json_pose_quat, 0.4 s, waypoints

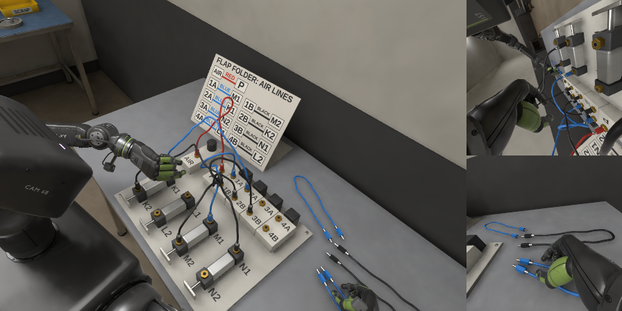R 466 -423 6, 27 67 -70, 93 -38 0, 10, tips 15 29 124, 15 64 125, 6 44 75, -10 40 66, -21 39 59. L 395 102 188, 81 -47 -35, 50 86 1, 11, tips 15 -28 124, 15 -66 125, 6 -43 74, -10 -40 66, -21 -39 60. Base. Camera 15 -342 826, 58 40 -71, 61 -79 6
{"right": {"position": [0.466, -0.423, 0.006], "rotation": [0.218, -0.765, -0.512, -0.323], "gripper": 0.010, "thumb": [0.015, 0.029, 0.124], "index": [0.015, 0.064, 0.125], "middle": [0.006, 0.044, 0.075], "ring": [-0.010, 0.040, 0.066], "little": [-0.021, 0.039, 0.059]}, "left": {"position": [0.395, 0.102, 0.188], "rotation": [0.553, 0.217, 0.791, -0.146], "gripper": 0.011, "thumb": [0.015, -0.028, 0.124], "index": [0.015, -0.066, 0.125], "middle": [0.006, -0.043, 0.074], "ring": [-0.010, -0.040, 0.066], "little": [-0.021, -0.039, 0.060]}, "base": [0.000, 0.000, 0.000]}

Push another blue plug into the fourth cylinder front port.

{"right": {"position": [0.466, -0.410, 0.006], "rotation": [0.220, -0.761, -0.518, -0.322], "gripper": 0.023, "thumb": [0.015, 0.020, 0.124], "index": [0.015, 0.073, 0.125], "middle": [0.006, 0.044, 0.074], "little": [-0.021, 0.039, 0.060]}, "left": {"position": [0.395, 0.102, 0.189], "rotation": [0.556, 0.214, 0.791, -0.142], "gripper": 0.012, "index": [0.015, -0.065, 0.125], "middle": [0.006, -0.044, 0.074]}}
